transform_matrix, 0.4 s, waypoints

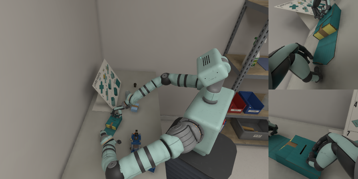R 560 116 33, -16 54 -83, 96 29 0, 0, tips 16 30 88, 16 49 89, 6 37 61. L 518 287 5, 28 -5 -96, -85 45 -27, 15, tips 14 -20 91, 14 -59 92, 5 -37 62. Base. Camera -22 689 958, 46 -64 -62, -80 -60 3
right matrix: -0.237 0.958 -0.163 0.560 0.793 0.288 0.537 0.116 0.561 -0.002 -0.828 0.033; gripper: 0.000; thumb: 0.016 0.030 0.088; index: 0.016 0.049 0.089; middle: 0.006 0.037 0.061
left matrix: -0.443 -0.851 0.281 0.518 -0.892 0.449 -0.046 0.287 -0.087 -0.271 -0.959 0.005; gripper: 0.015; thumb: 0.014 -0.020 0.091; index: 0.014 -0.059 0.092; middle: 0.005 -0.037 0.062
base: 0.000 0.000 0.000

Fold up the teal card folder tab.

right matrix: -0.235 0.958 -0.165 0.560 0.794 0.287 0.535 0.116 0.560 -0.005 -0.828 0.027; gripper: 0.003; thumb: 0.015 0.028 0.090; index: 0.015 0.050 0.091; middle: 0.005 0.037 0.061
left matrix: -0.441 -0.852 0.282 0.520 -0.894 0.446 -0.049 0.281 -0.084 -0.274 -0.958 0.001; gripper: 0.016; index: 0.014 -0.058 0.092; middle: 0.005 -0.037 0.061
base: 0.000 0.001 0.000
